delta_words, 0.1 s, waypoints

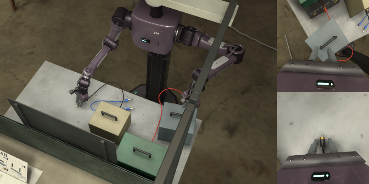R -417 2022 1176, -30 93 -23, -61 0 79, 36. L 295 1703 953, -18 98 -11, -56 -1 83, 32. Base. Camera 2046, 0 85 53, 100 0 0

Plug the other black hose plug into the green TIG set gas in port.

R right 1 down 3 away 1 L right 0 B500500500
